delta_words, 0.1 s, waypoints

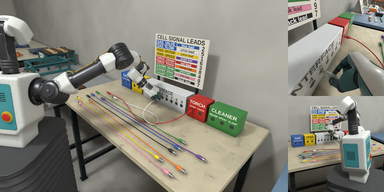R 94 527 1115, 33 87 38, 75 1 -66, 3, tips 18 34 125, 16 59 126, 6 45 62, -10 43 56, -22 42 51. Base. Camera 587, 0 42 91, 100 -1 0

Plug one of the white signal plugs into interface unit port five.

R right 2 away 3 tipaway 0 close 3t500510497i502490497m500500500r501499500l501499500 B500500500
